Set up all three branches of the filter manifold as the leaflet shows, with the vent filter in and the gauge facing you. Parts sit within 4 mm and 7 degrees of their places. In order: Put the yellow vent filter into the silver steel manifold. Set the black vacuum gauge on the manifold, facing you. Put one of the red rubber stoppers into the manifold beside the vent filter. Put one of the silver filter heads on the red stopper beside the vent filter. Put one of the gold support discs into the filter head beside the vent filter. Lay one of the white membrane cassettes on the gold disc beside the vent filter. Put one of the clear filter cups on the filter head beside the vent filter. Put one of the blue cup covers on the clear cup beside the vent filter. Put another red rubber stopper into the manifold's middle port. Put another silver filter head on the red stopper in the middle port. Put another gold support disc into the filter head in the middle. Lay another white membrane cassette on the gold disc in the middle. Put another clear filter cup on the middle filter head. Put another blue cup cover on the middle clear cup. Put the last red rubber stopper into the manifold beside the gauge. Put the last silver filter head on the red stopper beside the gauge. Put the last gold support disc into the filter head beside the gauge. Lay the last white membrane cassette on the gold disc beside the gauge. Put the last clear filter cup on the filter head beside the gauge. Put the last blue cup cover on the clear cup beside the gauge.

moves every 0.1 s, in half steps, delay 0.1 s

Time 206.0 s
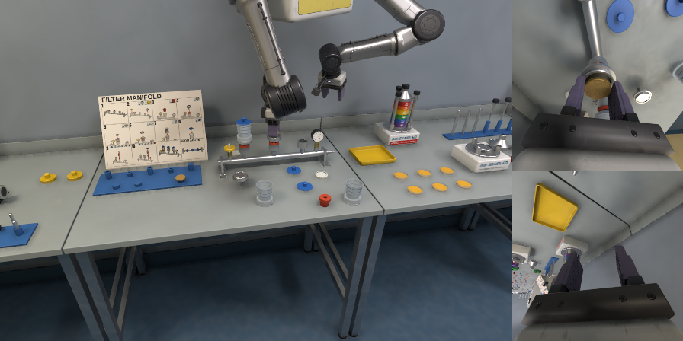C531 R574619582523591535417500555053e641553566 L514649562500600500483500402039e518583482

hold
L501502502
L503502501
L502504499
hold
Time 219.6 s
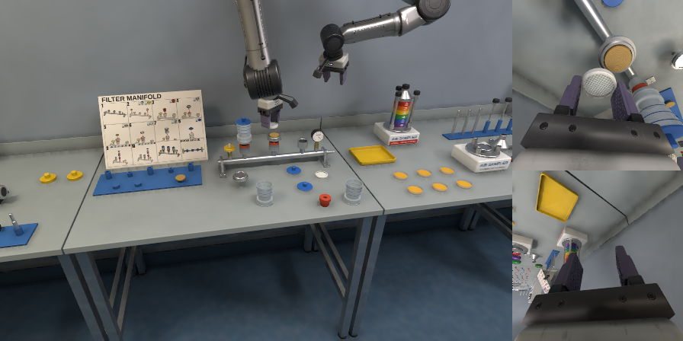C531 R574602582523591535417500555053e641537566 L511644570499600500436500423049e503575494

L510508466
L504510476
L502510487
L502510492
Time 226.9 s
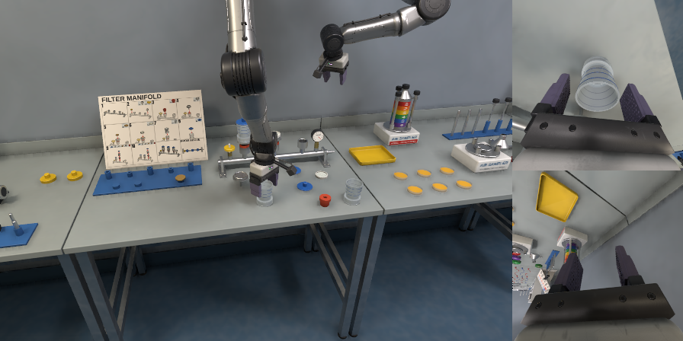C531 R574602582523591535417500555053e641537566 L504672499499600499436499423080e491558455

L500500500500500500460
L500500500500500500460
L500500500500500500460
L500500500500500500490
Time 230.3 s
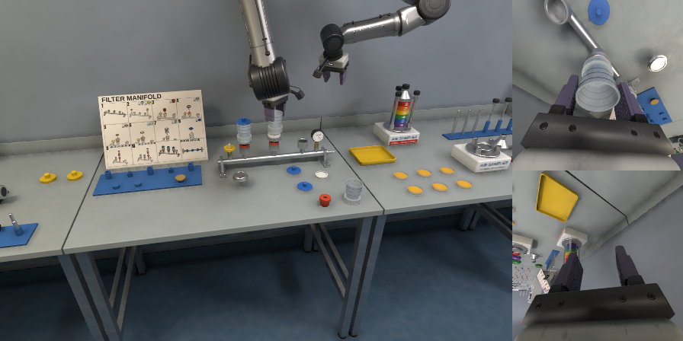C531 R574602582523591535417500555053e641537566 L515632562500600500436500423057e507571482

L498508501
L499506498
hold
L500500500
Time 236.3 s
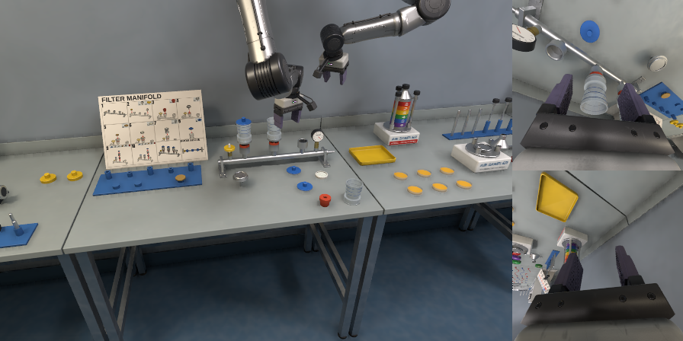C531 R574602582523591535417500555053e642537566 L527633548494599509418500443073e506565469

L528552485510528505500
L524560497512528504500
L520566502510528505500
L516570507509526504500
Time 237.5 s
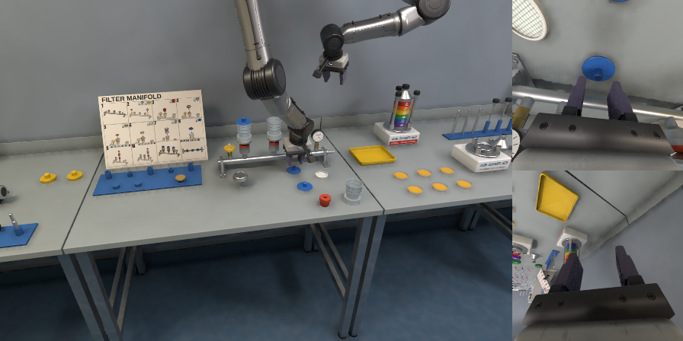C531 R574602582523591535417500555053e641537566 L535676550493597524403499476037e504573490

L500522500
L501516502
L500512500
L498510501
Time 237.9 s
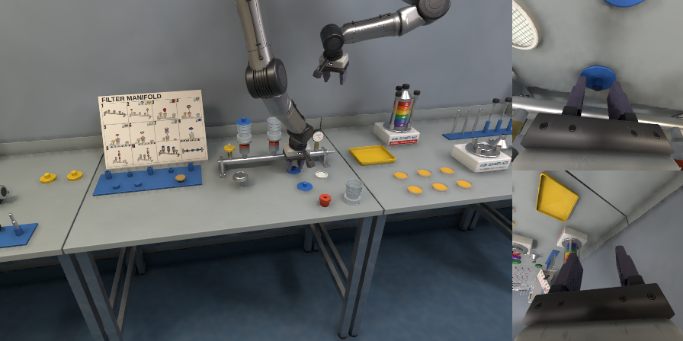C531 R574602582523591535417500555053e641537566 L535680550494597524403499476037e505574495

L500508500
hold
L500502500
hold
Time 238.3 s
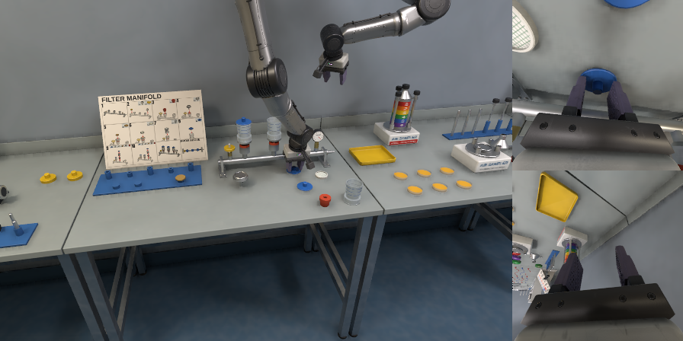C531 R574602582523591535417500555053e641537566 L534682550494597524403499476037e506575496

L500500500
L502498499500500500491
L502500499
hold
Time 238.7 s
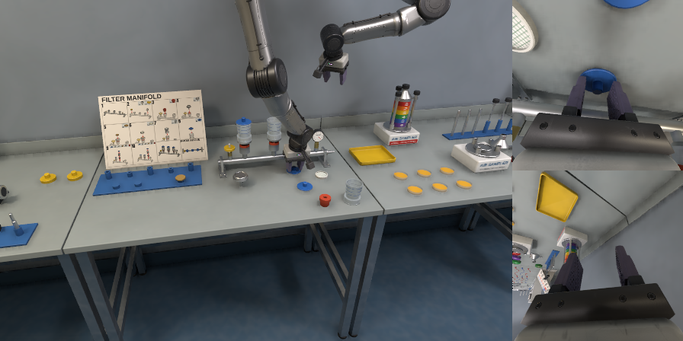C531 R574602582523591535417500555053e641537566 L534682550494597524403499476037e506575496

hold
hold
L501500502500500500472
hold
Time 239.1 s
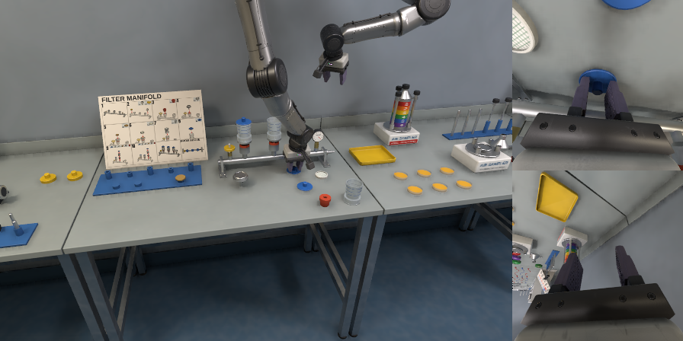C531 R574602582523591535417500555053e641537566 L534682550494597524403499476023e506575497

L500500500
hold
hold
hold
L501486497
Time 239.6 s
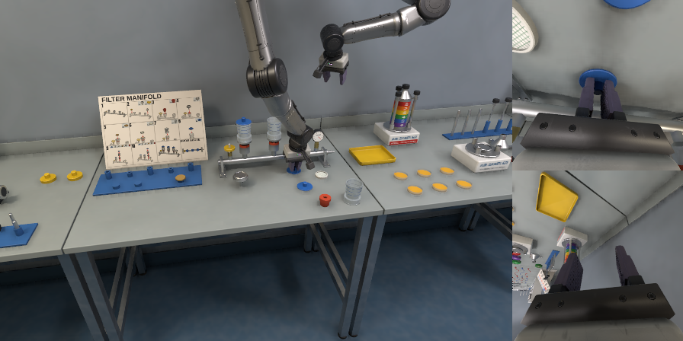C531 R574602582523591535417500555053e641537566 L535682550494597524403499476015e506575497

L501470497e486498469
L500456496
L498446497500498500500
L500434493
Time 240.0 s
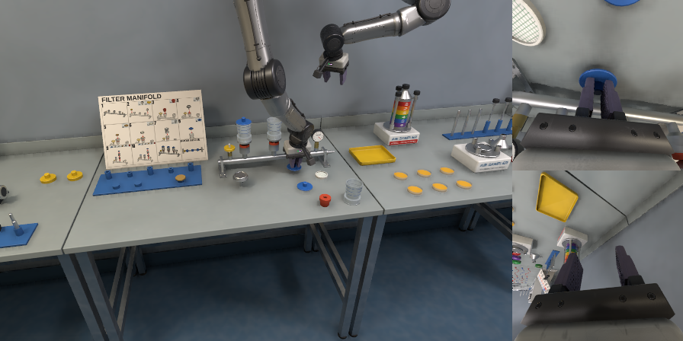C531 R574603582523591535417500555053e642537566 L535676549494597524403499476015e503574491

L499428491
L497424495500500500500
L498422497e484486456
L499422494
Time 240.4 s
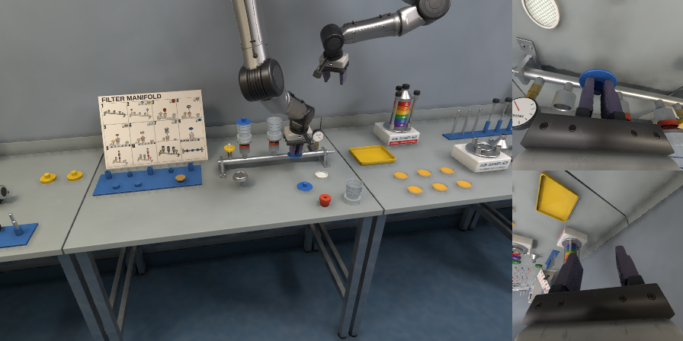C531 R574602582523591535417500555053e642537566 L534660548494597523403500475015e501571479

L499422494
L498422497
L493426500
L484434508
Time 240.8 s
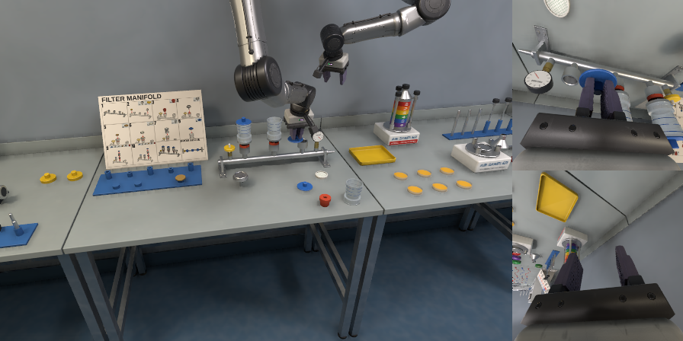C531 R574602582523591535417500555053e642537566 L534643547494597524403500475015e499567470

L474444516e484498493
L462454530
L455460542
L448472546
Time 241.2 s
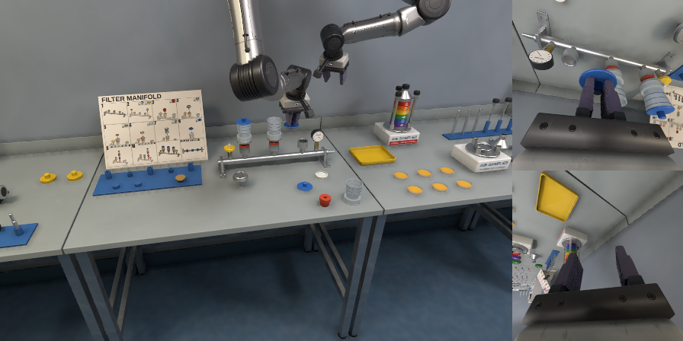C531 R574602582523591535417500555053e641537566 L529630550494597524403500475015e496566468

L447484544
L456496536
L469502526
L482506516
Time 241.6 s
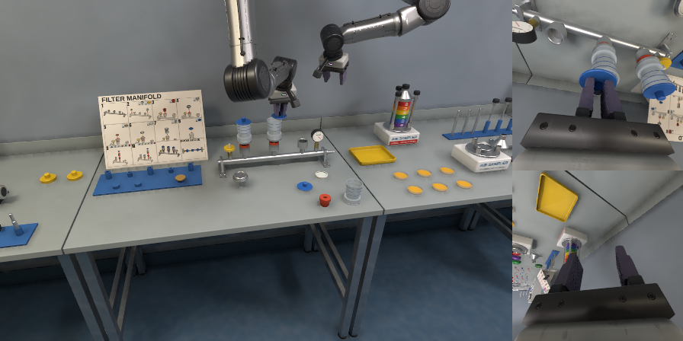C531 R574602582523591535417500555053e641537566 L518626559494597523403500475015e492569473

L487508510
L491508505
L497508502
L500508500
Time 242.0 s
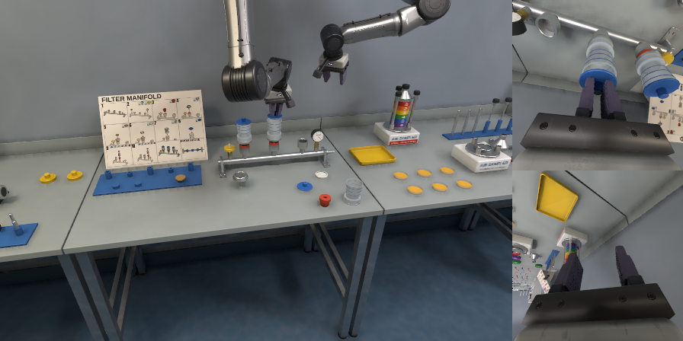C531 R574602582523591535417500555053e641537566 L515627562494597524403500475015e490570475

L502508499
hold
L500502500
hold
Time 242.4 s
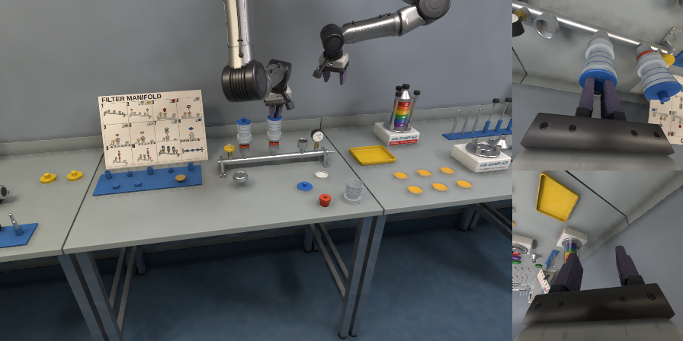C531 R574602582523591535417500555053e641537566 L515629562494597524403500475015e490570475

L500500500
hold
L499500498
hold
L497502499
L500504500e492502502
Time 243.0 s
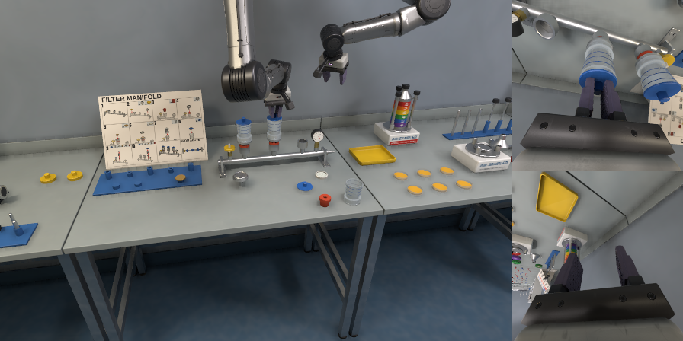C531 R574602582523591535417500555053e641537566 L515629562494597524403500475015e490570475

L500506500
hold
hold
L498500501
L498502501
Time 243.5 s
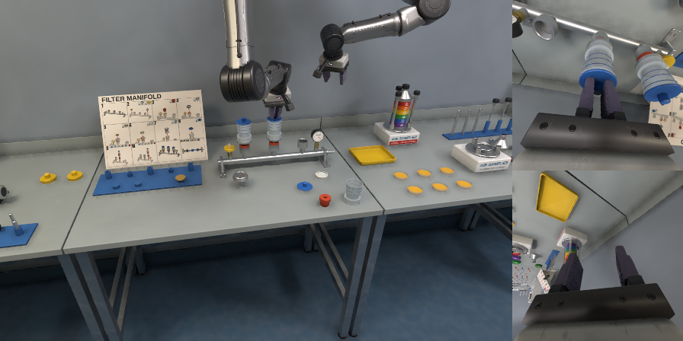C531 R574602582523591535417500555053e641537566 L515630562494597524403500475015e489571475

L500504500
hold
L500502500
L500502500
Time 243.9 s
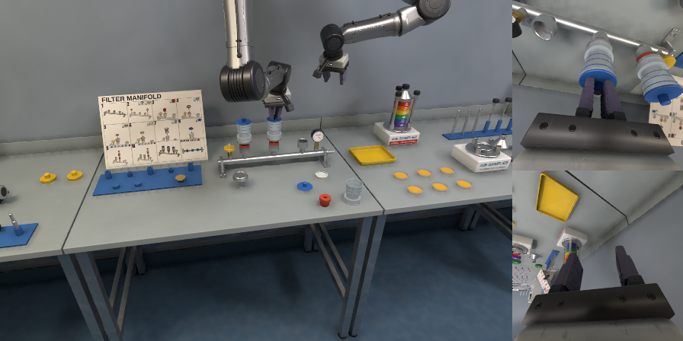C531 R574602582523591535417500555053e642537566 L514631562494597524403500475015e489571476

L500502500
L500502500
L500504500
hold
L500500500
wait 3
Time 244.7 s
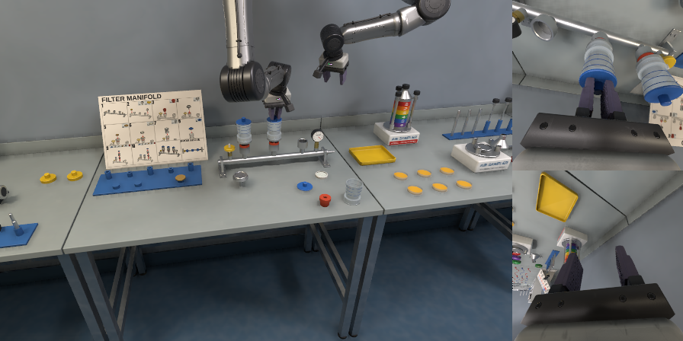C531 R574603582523591535417500555053e641537566 L514631562494597524403500475015e489571476

hold
hold
L500500500500500500519
hold
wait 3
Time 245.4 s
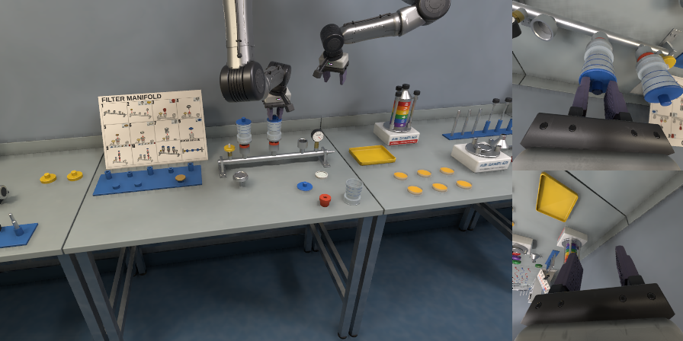C531 R574602582523591535417500555053e641537566 L514631562494597524403500475031e489571476

hold
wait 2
L501486497
L501474494
L504472479497494499500
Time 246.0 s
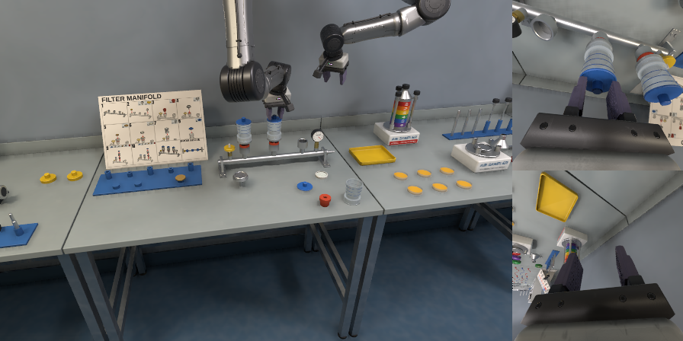C531 R574602582523591535417500555053e641537566 L514630562494597524403500475034e489571475

L506476464497486499500
L506486449496480498500
L507496439494474499524
L508502436494472499500
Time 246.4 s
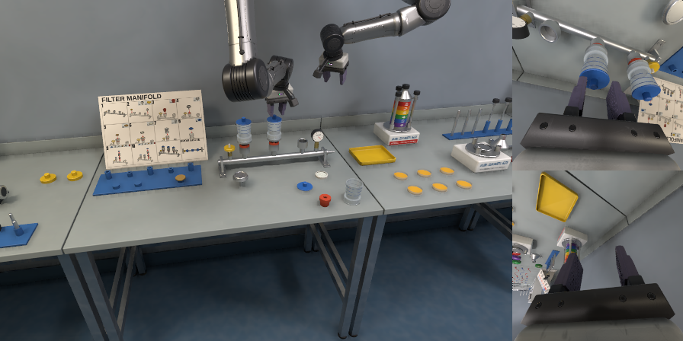C531 R574602582523591535417500555053e642537566 L516625554493598521406500467034e492567468

L509506434493470497500
L508512432495470496500
L509516431496470498500e511466456
L509522434496472498500
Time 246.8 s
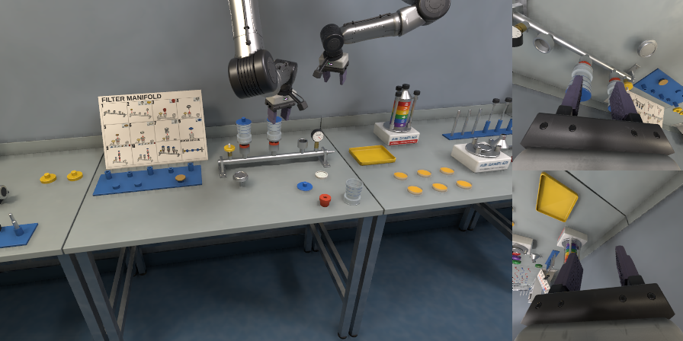C531 R574602582523591535417500555053e641537566 L517626540491598515416500446050e497560458

L508528436495472496500
L508534436494470494500
L506540438494470494500
L505544436497470495500
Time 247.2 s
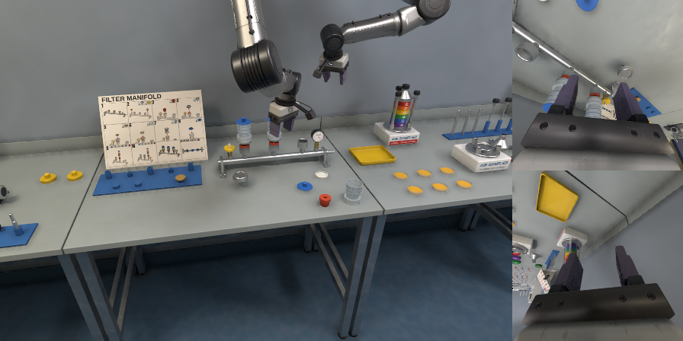C531 R574602582523591535417500555053e641537566 L519632526491599509430500429058e499554450

L505544436497470495500
L508542436496470493500
L508540441497472495500
L507542439497472495500
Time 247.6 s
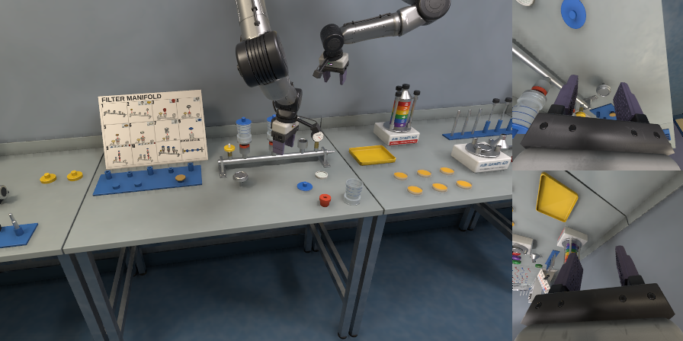C531 R574602582523591535417500555053e641537566 L520642512494600505448501415058e502549446

L506542438496470493500e506490491
L505548443497472495500
L505554447497476495500
L508558453498478497500
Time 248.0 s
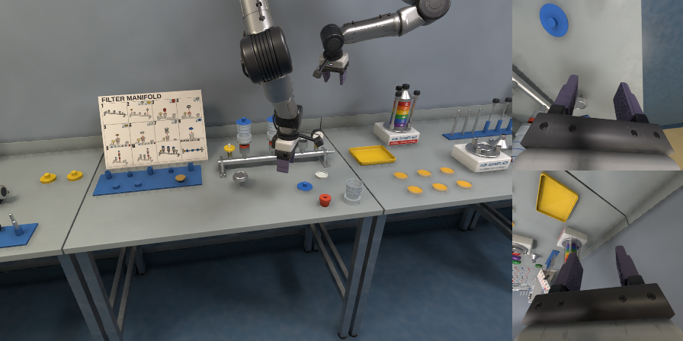C531 R574603582523591535417500555053e641537566 L521652498497600501468500405058e504547444

L505558459498482497500
L506546471499488498500
L502530480499492498500
L504514491
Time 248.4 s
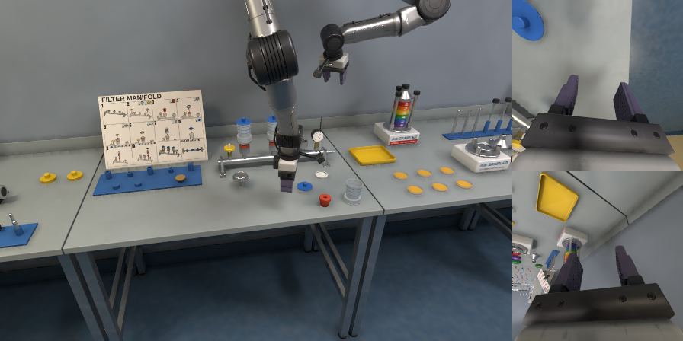C531 R574602582523591535417500555053e641537566 L523664490499600500481500402058e508549447

hold
L498500501
Le493502500
hold
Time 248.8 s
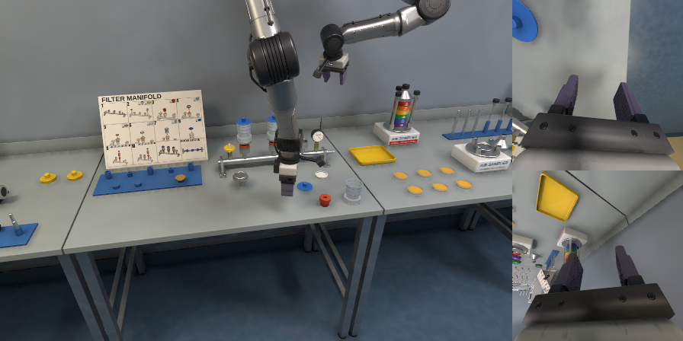C531 R574602582523591535417500555053e641537566 L523665488500600500482500402058e508550448

hold
B499499500
B495493500
B487481500
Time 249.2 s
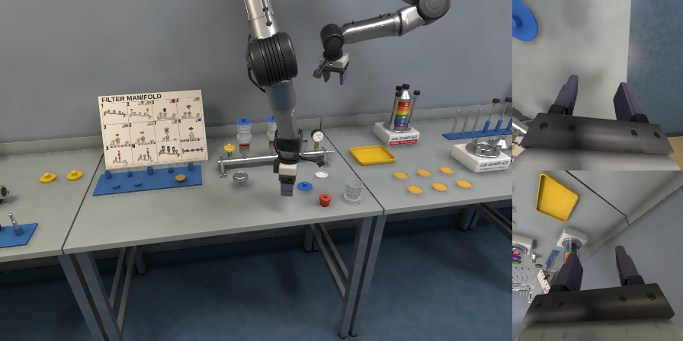C531 R574603582523591535417500555053e642537566 L523665488500600500482500402058e507550448

B478468500
B472459501
B469456501
B471459501
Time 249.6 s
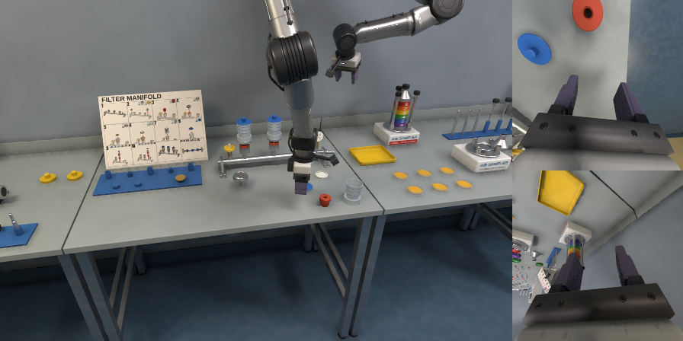C531 R588603584524591535417500555053e656537568 L538665491500600500482500402058e522550451

B477466500
B484478500
B493491500
hold
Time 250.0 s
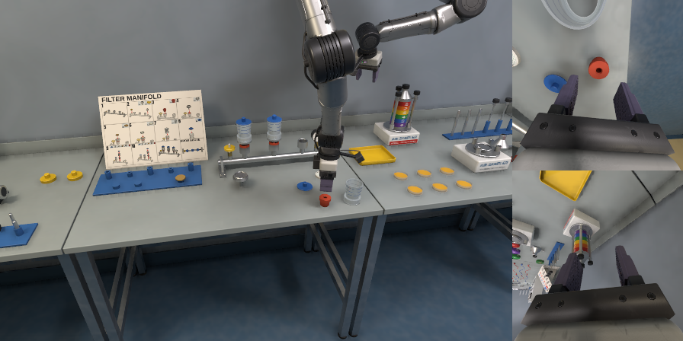C531 R607602588523591535416500555053e674537572 L557666494500600500482500402058e540550454

hold
hold
hold
hold
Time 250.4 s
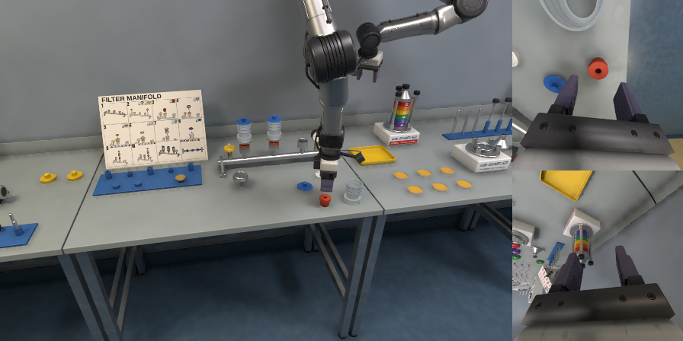C531 R607602587523591535417500555053e674537572 L556665494500600499482499402058e540550454

hold
hold
R500504500 L500504500
R500518500e500518500 L500518500e500518500
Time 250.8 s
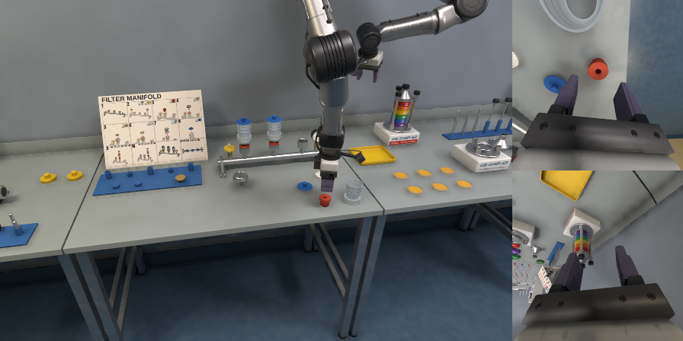C531 R607603587523591535416500555053e674537572 L556665494500600500482500402058e540550454

R500534500e500536500 L500534500e500536500
R500546500e500544500 L498546501e500544500
R500548500e498544501 L500548500e500546504
R500544500e498542501 L500544500e500544504
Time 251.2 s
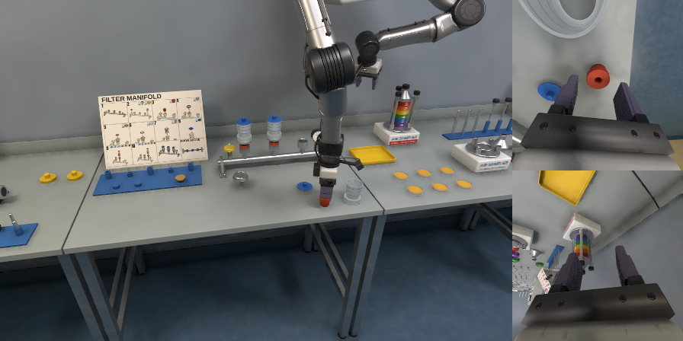C531 R607611587523591535416500555053e674543572 L556674494500600499482499402058e541556454

R500534500e502538499 L501534502e501536497
R500520500e502526499 L500518500e500524493
hold
hold
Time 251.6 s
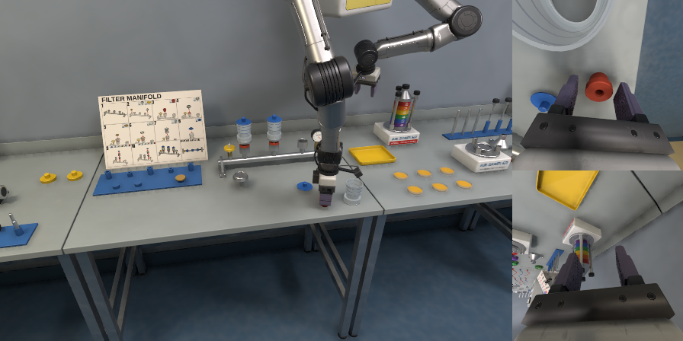C531 R607617587523591535417500555053e674551572 L556680494500600500482500402058e541564454

R500500500 L500502500
hold
L500500500500500500495
hold
L501502497
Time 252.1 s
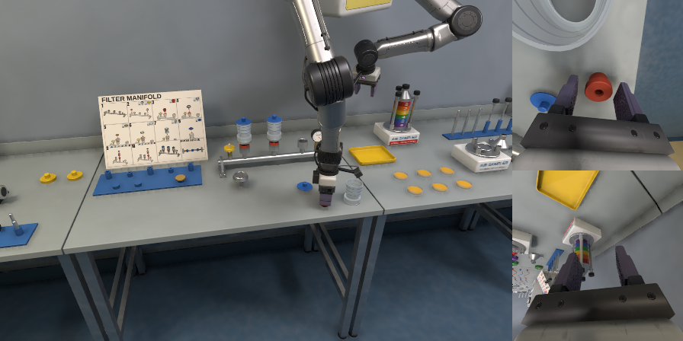C531 R607617587523591535416500555053e675551572 L556680494500600500482500402058e541564454

L501504497500500500460
L500502500500500500460
L498500501500500500460
L500500500500500500490
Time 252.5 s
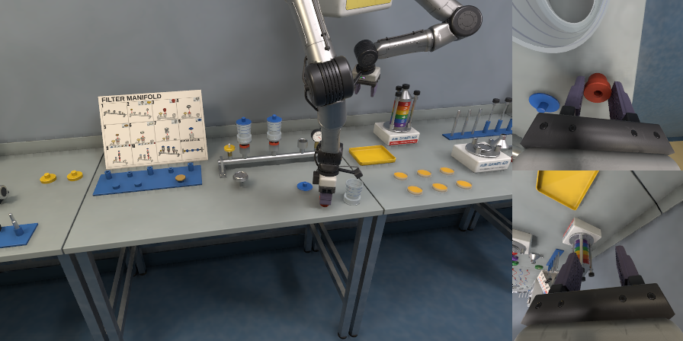C531 R607617587523591535417500555053e675551572 L556680494500600499482500402039e541564454

L500500500500500500490
L500500500500500500490
hold
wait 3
L500484500
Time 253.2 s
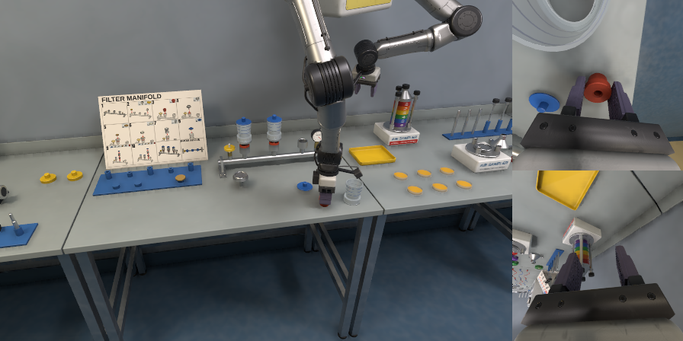C531 R607617587523591535417500555053e674551572 L556680494500600499482500402038e541564454

L501466502
L500454504
L498450513
L496446528e495480480
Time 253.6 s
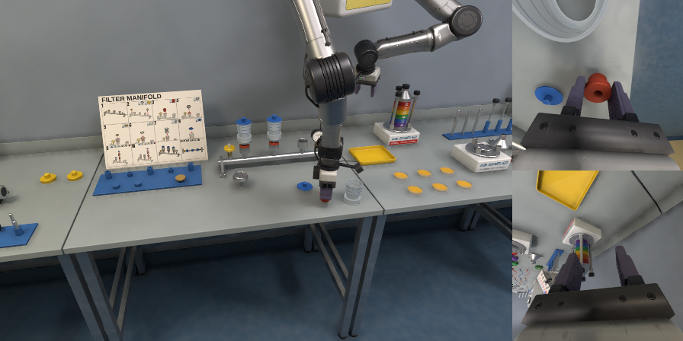C531 R607617587523591535417500555053e675551572 L556674494500600499482499402038e541561450

L495444545
L490450567
L486458581
L485466587e504528526
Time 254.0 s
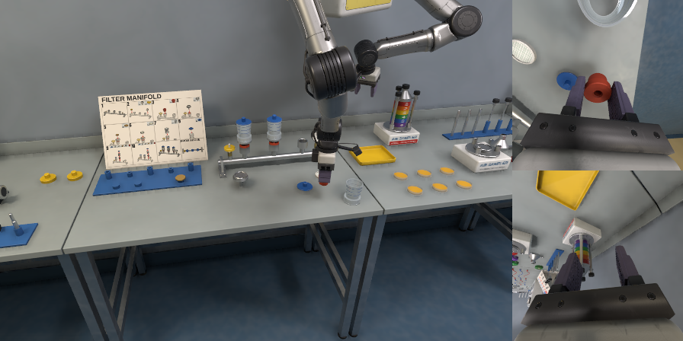C531 R607617587523591535417500555053e675551572 L555662504500600499482499402038e540558448

L483468588
L485468587
L486468588
L486472588e509538549
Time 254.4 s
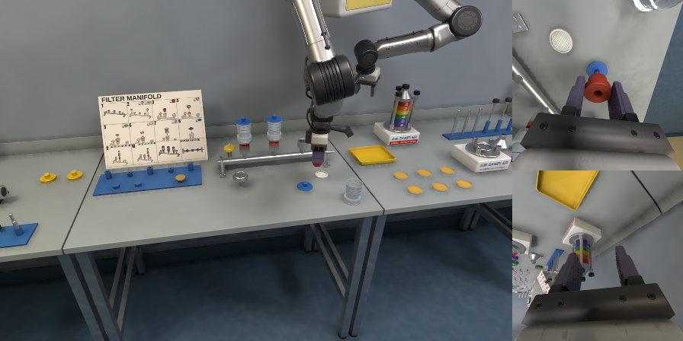C531 R607617587523591535416500555053e675551572 L552654523500600499482499402038e542564454

L485476591
L487482593
L489486593
L488494592
